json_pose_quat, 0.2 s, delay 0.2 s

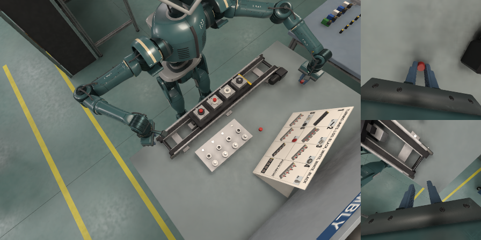R 319 -433 1071, 0 0 -100, 77 -64 0, 32. L 556 460 899, 0 0 -100, -100 0 0, 19. Base. Camera 682 -409 1943, -37 15 -92, 62 77 -13
{"right": {"position": [0.319, -0.433, 1.071], "rotation": [0.001, -0.905, -0.426, 0.000], "gripper": 0.032}, "left": {"position": [0.556, 0.460, 0.899], "rotation": [0.000, 0.706, -0.708, 0.001], "gripper": 0.019}, "base": [0.000, 0.000, 0.000]}

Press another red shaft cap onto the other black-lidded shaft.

{"left": {"position": [0.549, 0.452, 0.972], "rotation": [-0.001, 0.707, -0.708, 0.001], "gripper": 0.008}}
